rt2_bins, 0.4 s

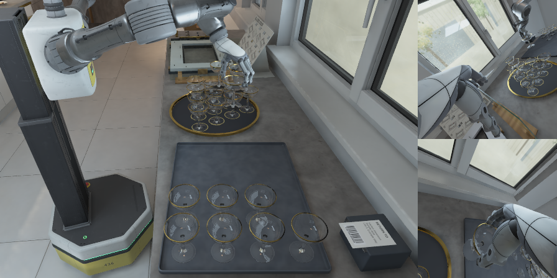R 630 -340 276, 0 -1 -100, 62 -78 1, 76, tips 11 4 134, 25 94 135, 6 99 135, -11 97 131. L 517 347 384, 23 -21 -95, -71 63 -31, 104, tips 9 10 133, 25 -112 135, 6 -113 135, -11 -113 131. Base. Camera 227 -1237 704, 26 77 -58, 95 -32 0

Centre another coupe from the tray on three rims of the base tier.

0 125 191 129 129 127 129 103 128 128 128 128 128 128 128 128 128 128 128 128 128 128 128 128 128 128 0 128 128 128 128 128 128 128 128 128 128 128 128 128 128 128
